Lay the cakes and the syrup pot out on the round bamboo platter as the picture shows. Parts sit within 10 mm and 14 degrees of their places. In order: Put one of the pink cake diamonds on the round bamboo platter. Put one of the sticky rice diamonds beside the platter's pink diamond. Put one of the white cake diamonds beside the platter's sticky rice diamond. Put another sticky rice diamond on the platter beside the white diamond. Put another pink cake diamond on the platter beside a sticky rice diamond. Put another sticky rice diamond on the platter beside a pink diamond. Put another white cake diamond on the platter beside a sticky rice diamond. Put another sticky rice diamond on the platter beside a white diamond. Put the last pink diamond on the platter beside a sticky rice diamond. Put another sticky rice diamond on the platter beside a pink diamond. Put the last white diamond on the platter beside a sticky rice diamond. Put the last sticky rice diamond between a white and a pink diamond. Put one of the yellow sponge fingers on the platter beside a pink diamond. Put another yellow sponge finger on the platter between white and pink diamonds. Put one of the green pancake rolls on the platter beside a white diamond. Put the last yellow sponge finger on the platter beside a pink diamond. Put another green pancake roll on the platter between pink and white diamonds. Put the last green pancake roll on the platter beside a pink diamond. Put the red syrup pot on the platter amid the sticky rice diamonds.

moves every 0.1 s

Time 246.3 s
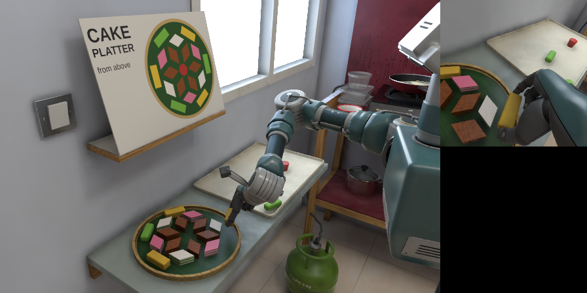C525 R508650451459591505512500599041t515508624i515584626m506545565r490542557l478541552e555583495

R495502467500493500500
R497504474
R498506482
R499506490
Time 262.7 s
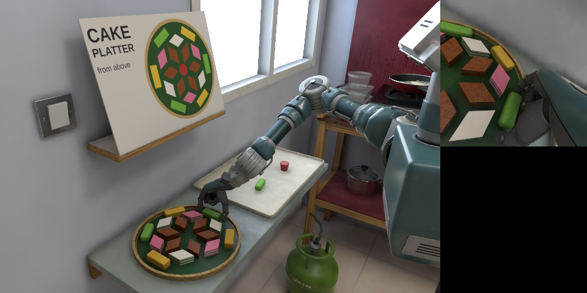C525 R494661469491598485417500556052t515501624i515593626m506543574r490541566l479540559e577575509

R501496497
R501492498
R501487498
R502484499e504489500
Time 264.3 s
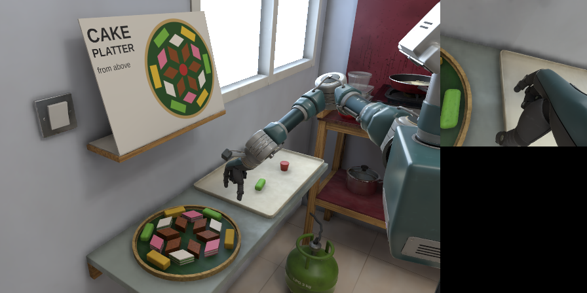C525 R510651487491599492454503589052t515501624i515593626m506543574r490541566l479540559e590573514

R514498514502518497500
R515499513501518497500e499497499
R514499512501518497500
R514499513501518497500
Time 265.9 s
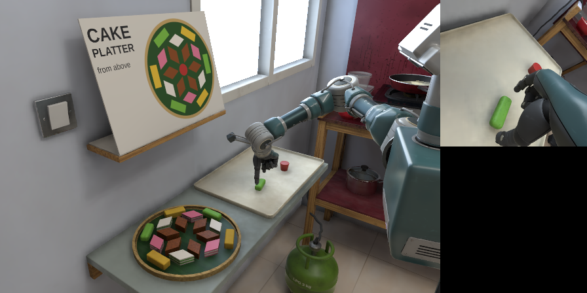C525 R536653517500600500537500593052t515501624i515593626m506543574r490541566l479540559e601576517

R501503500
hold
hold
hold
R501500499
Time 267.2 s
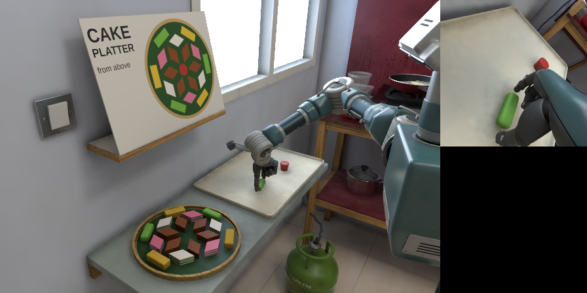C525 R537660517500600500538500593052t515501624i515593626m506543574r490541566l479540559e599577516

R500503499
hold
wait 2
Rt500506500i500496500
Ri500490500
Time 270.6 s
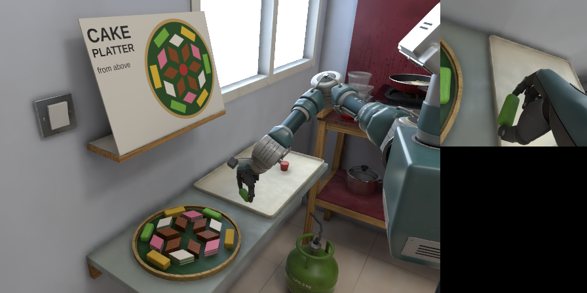C525 R520650481500600501459500591037t515511625i515582626m506544569r490541562l478539556e586572513

R489499477500481501500m500500499
R489499477500481501500
R490499478499481500500
R490498478499481500500
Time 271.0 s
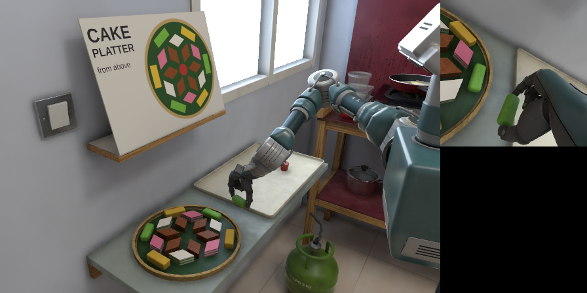C525 R515650472500600500435500576037t515511625i515582626m506544568r490541561l479540555e583571511

R491498477500481500500t500503500
R491499476500481500500m500500501
R490500476500482500500
R489501477500481501500
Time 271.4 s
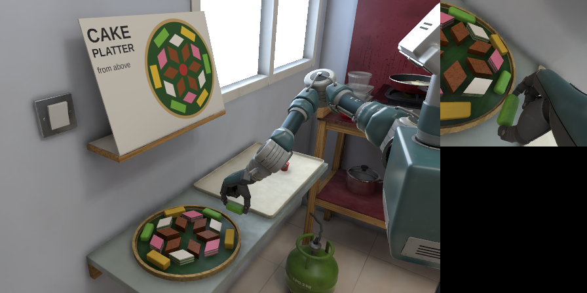C525 R512650463500600500418500558037t515511625i515582626m506544569r490541561l479540555e580570510

R489500477500481501500e492496496
R490500477500481500500
R490500477500481500500
R490500477500481500500
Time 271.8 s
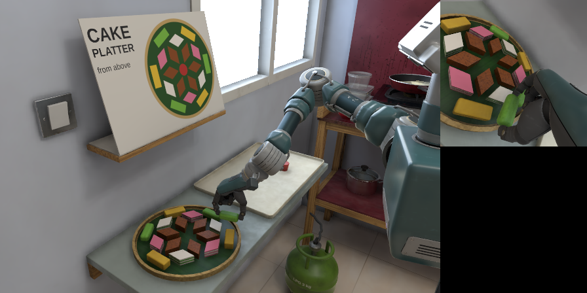C525 R507650453500600501405500532037t515511625i515582626m506544569r490541561l479540555e576569508

R490499476499481501500
R489499475499482501500
R488500475500481500500
R487499473500481500500
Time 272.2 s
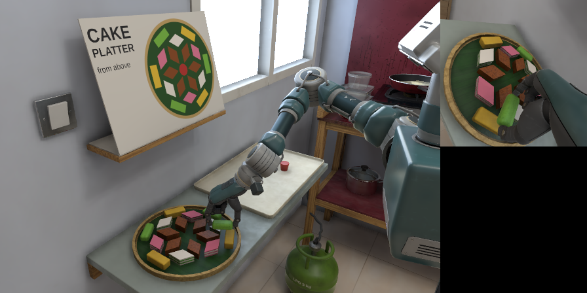C525 R502651442500600501400500500037t515511625i515582626m506544569r490541561l479540555e571568505

R487498471500481500500e482493487
R486498468500482500500e480492485
R484499467500482501500e478494483
R484500468499483501500
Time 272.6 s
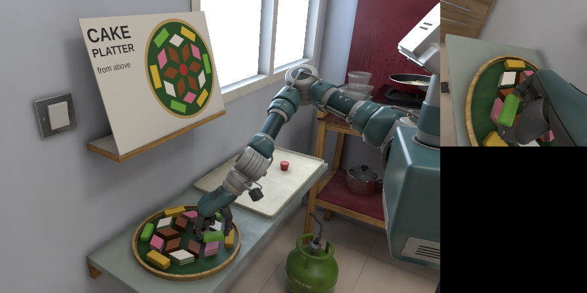C525 R496650428499600501404500473037t515511625i515582626m506544569r490541561l479540555e562565498

R486501470500485500500
R489504473500488500500
R490506477500492500500t499504499i501497499
R493507483499496500500
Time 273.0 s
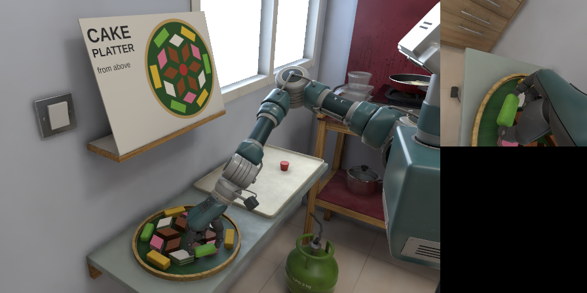C525 R491652418500600501409500458037t515511624i515582625m506544569r490541561l479540555e553564490

R497507491
R500506496500499501500t500502500i500498500r500500501l500499501
Rt500501500i500499500m500500501
Rr500499502l500499502
Rm500500502
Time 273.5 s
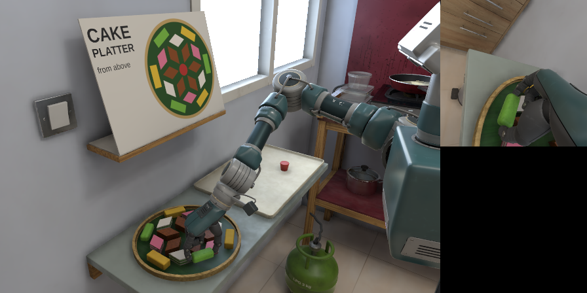C525 R490654416499600500410499457037t514511624i515583625m506544570r490541563l479539557e552567489

Rt501501500i500499500
Rm500500502r500500501l500500501
hold
R501500499
Rr500500501l500500501
R501500499
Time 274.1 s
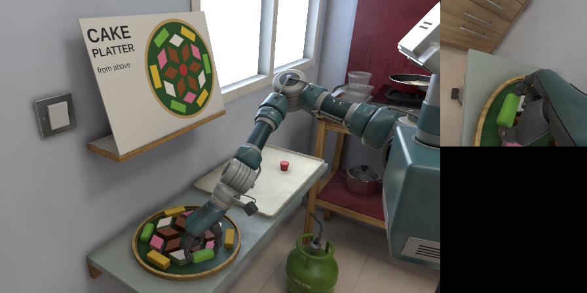C525 R490654416499600500410499457038t515510624i515583625m506544572r490540564l479539558e552567489

Rm500500501
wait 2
R501501499
R502502499
R502504500
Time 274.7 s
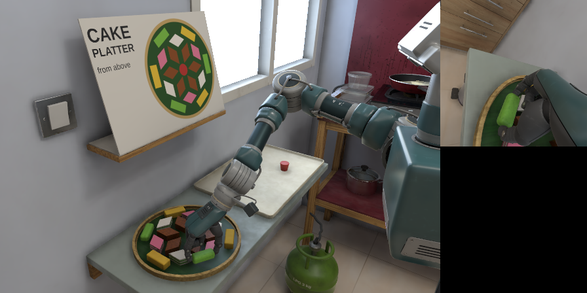C525 R491655417499600500410499457038t515510624i515583625m506544573r490540564l479539558e552567489

R501506500
R501509500500500499500
R500510500
R500509499
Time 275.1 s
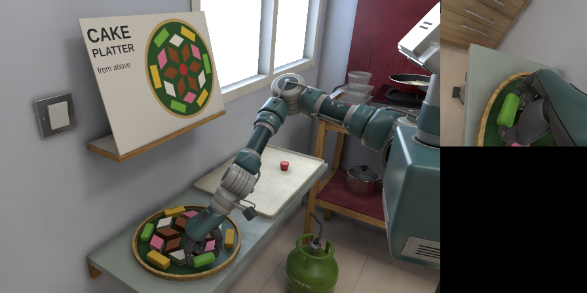C525 R491659417500600500410500457038t515510624i515583625m506544573r490540564l479539558e551570489

R501508499
R501505499
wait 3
Rt500501500i500499500
Rt499500500i500499500
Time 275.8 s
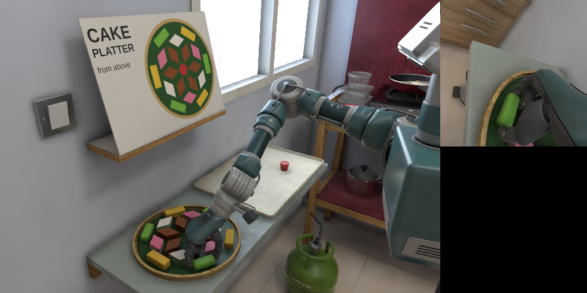C525 R491661417500600500410500457038t515510624i515583625m506544573r490540564l479539558e551572489

Rt500499500i500501500
Rt500498500i500502500
Rt500497500i500503500
Rt500497500i500504500
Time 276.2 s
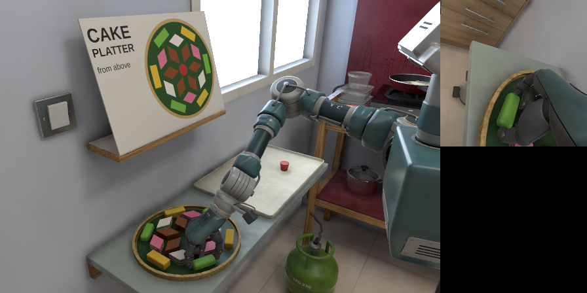C525 R491661417500600500410500457041t515508624i515585625m506544573r490540564l479539558e551572489

Rt500492500i500508500r500500501
Rt500494500m500500501l500500501
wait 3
Rr500500501
hold
hold
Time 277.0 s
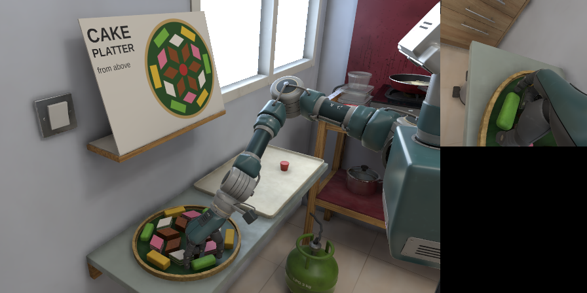C525 R491661417500600500410500457051t515502624i515592625m506544574r490540566l478539559e551572489

R501497498
R501494498
R501488499
R501483500
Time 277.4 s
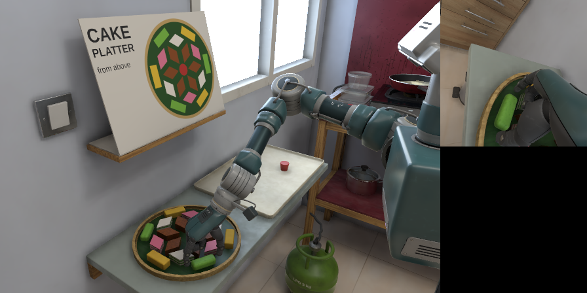C525 R491657417500600500410500457051t515502624i515592625m506544574r490540566l478539559e551570489

R503483503
R506486508e509485505
R511489516500502500500
R514491523500504500500
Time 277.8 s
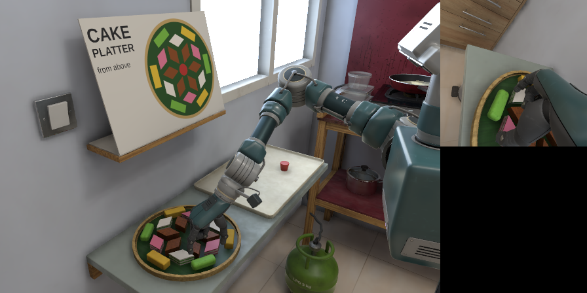C525 R494652422500600500409500459051t515502624i515592625m506544574r490540566l478539559e556564492

R518494532500506500500
R521496537500508500500
R523498540500510500500e540510529
R524499542501511499500e543513528
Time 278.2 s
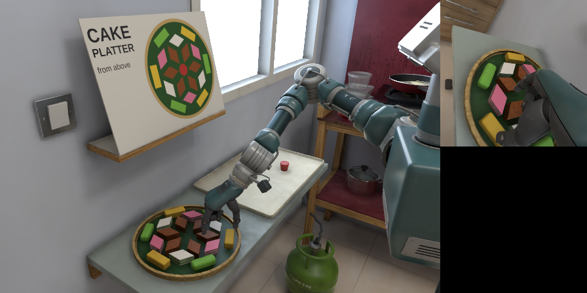C525 R503650439500600500404500471051t515502624i515592625m506544574r490540566l478539559e570565504

R525498543501513499500e548515526
R526496543500514500500e552516523
R526498543500515500500
R525499543501515500500
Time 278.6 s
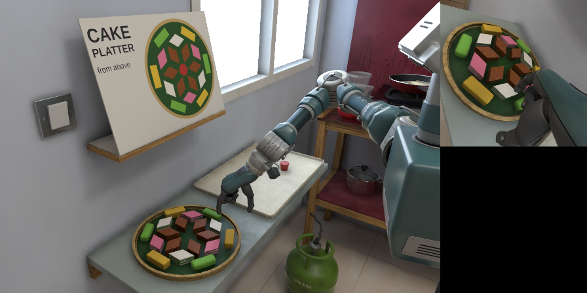C525 R513649459500600500400500492051t515502624i515592625m506544574r490540566l478539559e592571514

R526499542501516499500
R527497542500516500500e552516506
R528498542500517500500
R528499543501517500500
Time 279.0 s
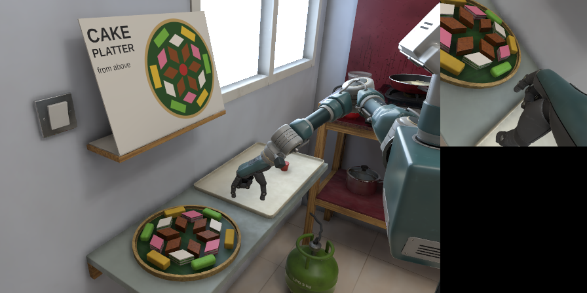C525 R524649478500600500401500517051t515502624i515592625m506544574r490540566l478539559e614577518

R527497543501517500500
R527496543501517499500
R526497543500517499500
R525498542500516500500
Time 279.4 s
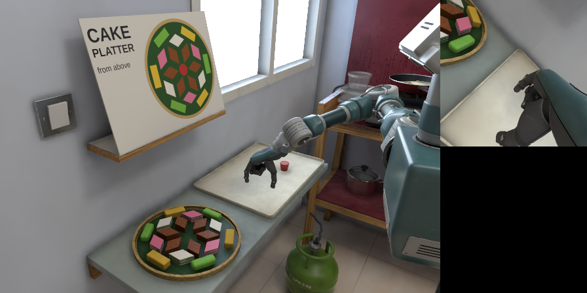C525 R535648497500600500409500541051t515502624i515592625m506544574r490540566l478539559e633582516

R525496542501516500500
R526494544501516500500
R527496545500515500500
R527498545500514500500e526511487
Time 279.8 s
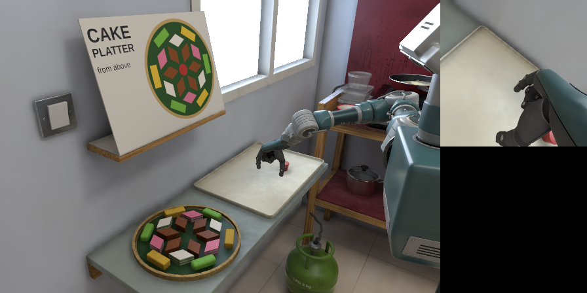C525 R546646517500600500420500561051t515502624i515592625m506544574r490540566l478539559e647586511

R526499543501513500500
R524500542501512500500
R524500542500511499500
R524499541500510500500e510506493
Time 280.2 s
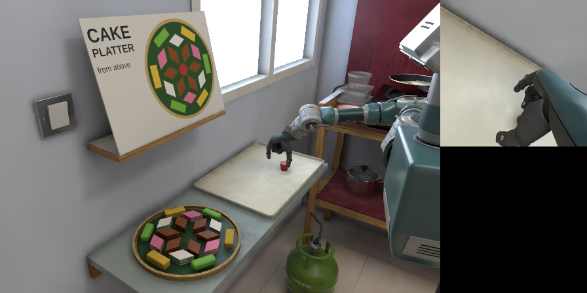C525 R556646537500600500432500574051t515502624i515592625m506544574r490540566l478539559e655589507

R522499536501508500500e511506493
R519501529501505500500e507504495
R515504522e504502497
R511507517
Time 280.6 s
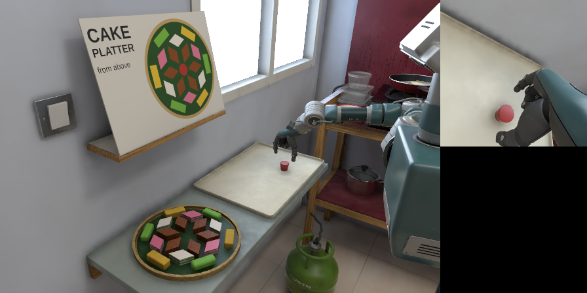C525 R563647548500600500437500578051t515502624i515592625m506544574r490540566l478539559e658591505

R507507510
R503506504
hold
hold
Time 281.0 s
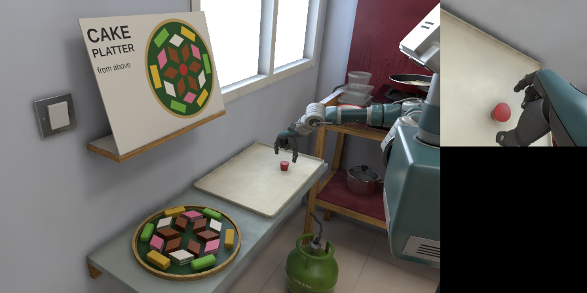C525 R564650551500600500437500578051t515502624i515592625m506544574r490540566l478539559e658590505

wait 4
R499499498
hold
hold
hold
R501501499t501507500i500494500
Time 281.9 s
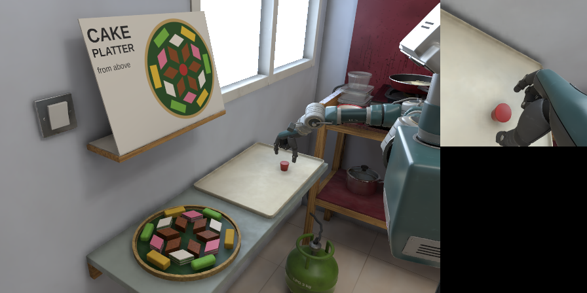C525 R564650551500600500437500578051t515502624i515592625m506544574r490540566l478539559e658590505

R501503499t501513500i500488500
R502506499500501500500t500503500i500498500
R502508499t500507500i500494500m500500498r500500498l500500499
R502511500t500503500m500500501r499500500l501500500
